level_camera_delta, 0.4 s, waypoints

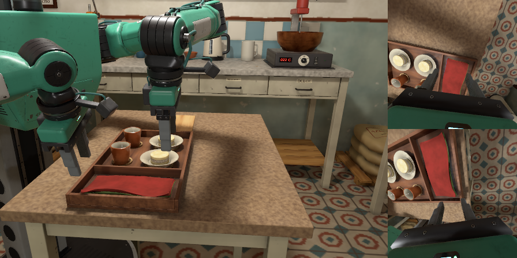R -225 265 546, 2 95 31, -7 32 -95, 43. L -51 232 604, 2 99 14, -7 14 -99, 67. Base. Camera 373, 0 34 94, 100 -1 0

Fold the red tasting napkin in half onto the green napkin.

R495476485487500501517 L514483584495500501514 B500500500
